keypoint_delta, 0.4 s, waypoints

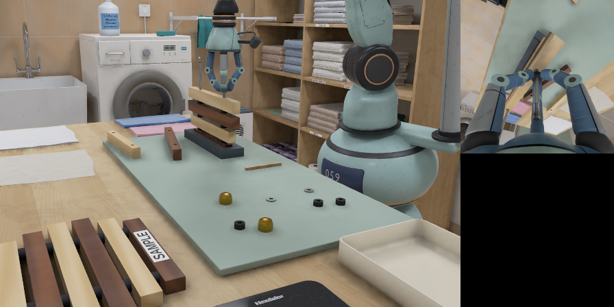R -15 167 1212, 0 100 0, -87 0 -49, 14, tips 0 -15 146, 13 7 146, -13 7 146. Base. Camera 363, 0 28 96, 100 -1 0

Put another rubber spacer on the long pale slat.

R501515500487499493510499506t500500500i499500500m501500499
